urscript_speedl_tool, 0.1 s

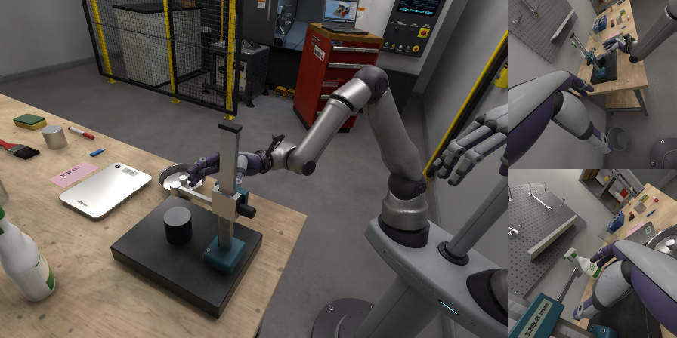R -60 408 495, -40 4 -92, -92 0 40, 100, tips 16 -7 137, 28 110 138, 6 110 138, -17 110 134. L 411 238 375, 0 100 0, 100 0 8, 106, tips 17 12 136, 28 -115 137, 5 -116 138, -18 -116 134. Camera 1496, 6 59 80, 100 -9 0

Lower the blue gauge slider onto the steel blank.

speedl(in_tool([0.086, -0.127, 0.003, -0.09, 0.05, 0.00]), a=5) # right
rq_move(14) # right
set_thumb([0.000, 0.000, 0.000]) # right
set_index([0.000, 0.000, 0.000]) # right
set_middle([0.000, 0.000, 0.000]) # right
set_ring([0.000, 0.000, 0.000]) # right
speedl(in_tool([0.000, 0.000, 0.000, 0.00, 0.00, 0.00]), a=5) # left
rq_move(0) # left
set_thumb([0.000, 0.000, 0.000]) # left
set_index([0.000, 0.000, 0.000]) # left
set_middle([0.000, 0.000, 0.000]) # left
set_ring([0.000, 0.000, 0.000]) # left
